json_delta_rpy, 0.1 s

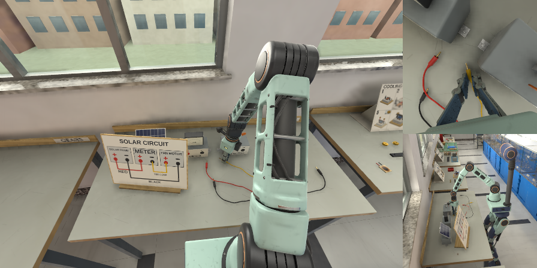R 497 -46 22, 4 6 -100, 76 -65 -1, 11. Base. Camera 1 128 728, 70 -6 -71, -9 -100 0

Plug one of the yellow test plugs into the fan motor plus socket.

{"arm": {"position": {"x": -2.1, "y": -2.8, "z": 4.0}, "rotation": {"roll": 0.0, "pitch": 0.0, "yaw": -3.5}, "grip": 0.00}}
